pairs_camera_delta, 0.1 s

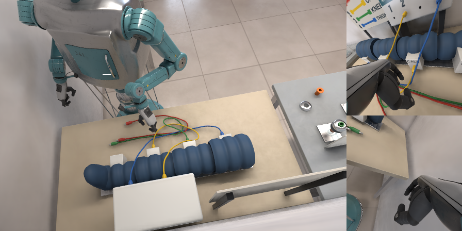R -577 -94 1270, 14 29 95, -37 90 -22, 16, tips 17 25 106, 17 69 108, 7 44 74. L -133 60 1114, -20 51 83, -80 -58 16, 16, tips 17 -25 106, 17 -69 107, 6 -44 74. Base. Camera 1928, -7 -44 -90

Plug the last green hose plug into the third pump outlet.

R: position x=+0 y=+0 z=+0 grip=+1 thumb thumb_x=-1 thumb_y=+0 thumb_z=+0 index index_x=+0 index_y=+0 index_z=+0 middle middle_x=+0 middle_y=+0 middle_z=+0 | L: position x=-33 y=+7 z=+3 rotation rx=-0.4 ry=+4.4 rz=+6.8 grip=-1 thumb thumb_x=+0 thumb_y=+1 thumb_z=+0 index index_x=+0 index_y=-1 index_z=+0 middle middle_x=+0 middle_y=+0 middle_z=+0 | base forward=+0 left=+0 turn_left=+0.0
